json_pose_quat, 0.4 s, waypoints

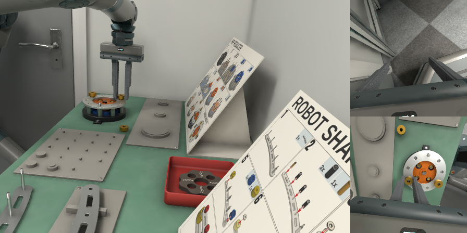R 528 128 913, 0 0 -100, -100 3 0, 24. L 287 191 298, 44 -10 -89, -20 -98 1, 128. Camera 728 -851 1218, -2 94 -35, 100 5 8
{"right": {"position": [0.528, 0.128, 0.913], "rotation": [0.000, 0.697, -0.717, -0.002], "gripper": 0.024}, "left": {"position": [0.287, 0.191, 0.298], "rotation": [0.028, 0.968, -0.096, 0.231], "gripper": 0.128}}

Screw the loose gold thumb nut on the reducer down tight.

{"right": {"position": [0.527, 0.128, 0.913], "rotation": [0.000, 0.250, -0.968, -0.002], "gripper": 0.016}, "left": {"rotation": [0.028, 0.968, -0.097, 0.232]}}
